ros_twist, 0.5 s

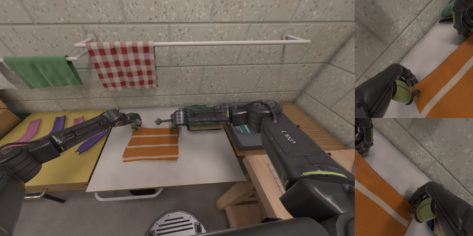R 579 -61 25, 4 0 -100, 100 2 4, 16, tips 15 31 124, 21 62 125, 4 62 125, -13 61 121, -28 63 110. L 612 164 26, 5 -1 -100, -95 32 -5, 17, tips 15 -31 124, 21 -62 125, 4 -62 125, -12 -62 121, -28 -63 109. Base. Head -8 45. Camera 105 -10 587, 70 -10 -71, -14 -99 0

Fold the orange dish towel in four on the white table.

right_twist: {linear: {x: 0.024, y: -0.002, z: 0.013}, angular: {x: 0.01, y: -0.01, z: 0.01}}
right_gripper: {position: 0.032}
right_thumb: {thumb_x: 0.000, thumb_y: -0.011, thumb_z: 0.000}
right_index: {index_x: 0.000, index_y: 0.011, index_z: 0.000}
right_middle: {middle_x: 0.000, middle_y: 0.012, middle_z: 0.000}
right_ring: {ring_x: 0.000, ring_y: 0.014, ring_z: 0.000}
right_little: {little_x: 0.000, little_y: 0.015, little_z: 0.000}
left_twist: {linear: {x: 0.025, y: -0.004, z: 0.012}, angular: {x: 0.00, y: 0.00, z: -0.02}}
left_gripper: {position: 0.033}
left_thumb: {thumb_x: 0.000, thumb_y: 0.014, thumb_z: 0.000}
left_index: {index_x: 0.000, index_y: -0.013, index_z: 0.000}
left_middle: {middle_x: 0.000, middle_y: -0.016, middle_z: 0.000}
left_ring: {ring_x: 0.000, ring_y: -0.014, ring_z: 0.000}
left_little: {little_x: 0.000, little_y: -0.016, little_z: 0.000}
cmd_vel: {linear: {x: 0.000, y: 0.000}, angular: {z: 0.000}}
head: {pan: 0.00, tilt: 0.00}
